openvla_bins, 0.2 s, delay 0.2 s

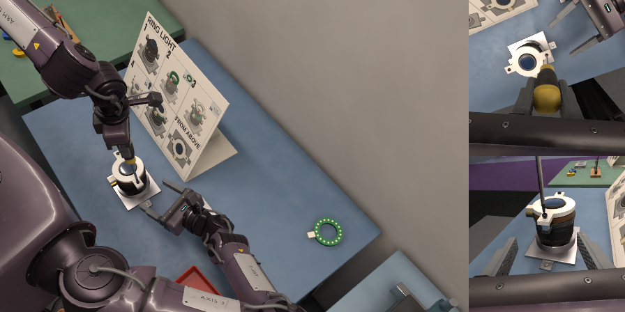R -207 104 1064, -80 -38 46, 58 -68 45, 80. L -248 -22 922, -4 53 85, 17 84 -51, 28. Base. Camera 1937, 4 -53 -85

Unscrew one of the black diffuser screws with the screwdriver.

128 128 128 128 128 128 185 128 128 129 127 165 185 0 128 128 128
